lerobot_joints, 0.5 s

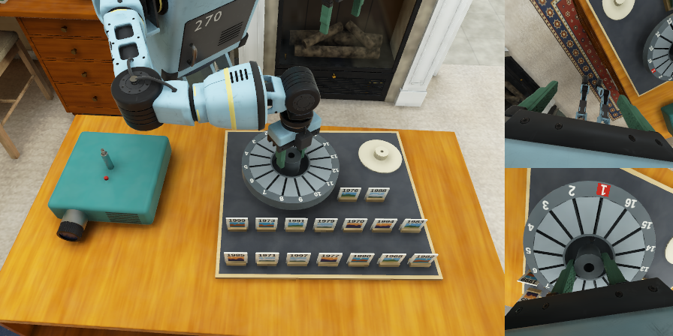R joints 108 30 -84 87 -95 93 66, 550 -154 110, 0 -1 -100, 17 99 -1, 47. L joints 125 37 -75 113 108 -106 80, 407 145 285, 0 0 -100, 0 -100 0, 110. Torso joints 438. Base. Camera 917 -599 818, -45 40 -80, 66 75 0
{"right_j1.pos": 107.5, "right_j2.pos": 30.0, "right_j3.pos": -84.5, "right_j4.pos": 87.0, "right_j5.pos": -95.2, "right_j6.pos": 92.8, "right_j7.pos": 66.3, "right_grip.pos": 43, "left_j1.pos": 124.6, "left_j2.pos": 36.9, "left_j3.pos": -74.6, "left_j4.pos": 113.4, "left_j5.pos": 107.9, "left_j6.pos": -106.3, "left_j7.pos": 80.5, "left_grip.pos": 100, "t1.pos": 438.2, "forward.pos": 0.0, "left.pos": 0.0, "turn_left.pos": 0.0}

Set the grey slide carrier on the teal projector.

{"right_j1.pos": 110.9, "right_j2.pos": 29.6, "right_j3.pos": -82.5, "right_j4.pos": 86.6, "right_j5.pos": -92.5, "right_j6.pos": 96.5, "right_j7.pos": 66.3, "right_grip.pos": 34, "left_j1.pos": 124.5, "left_j2.pos": 36.9, "left_j3.pos": -74.7, "left_j4.pos": 113.5, "left_j5.pos": 107.9, "left_j6.pos": -106.2, "left_j7.pos": 80.5, "left_grip.pos": 100, "t1.pos": 438.1, "forward.pos": -0.1, "left.pos": 0.1, "turn_left.pos": 0.0}
